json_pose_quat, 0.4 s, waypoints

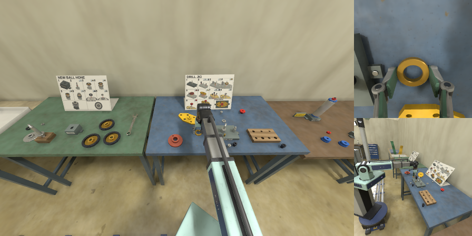R 568 392 15, 0 0 -100, -57 82 0, 53. Base. Camera 22 216 716, 58 40 -71, 56 -83 0
{"arm": {"position": [0.568, 0.392, 0.015], "rotation": [0.001, -0.298, 0.955, 0.002], "gripper": 0.053}, "base": [0.000, 0.000, 0.000]}

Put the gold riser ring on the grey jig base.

{"arm": {"position": [0.568, 0.391, 0.043], "gripper": 0.043}}
